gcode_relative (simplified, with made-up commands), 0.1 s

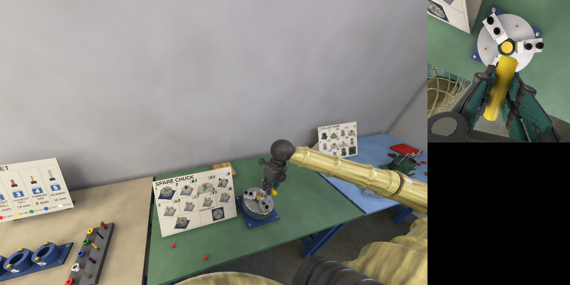R 437 -463 257, 0 0 -100, 1 -100 0, 20. Base. Camera 131 -36 834, 76 -33 -57, -40 -92 0

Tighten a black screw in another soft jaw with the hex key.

G91 G1 X0.2 Y0.6 Z0.0 A-0.1 B0.1 C-11.2 S0.0
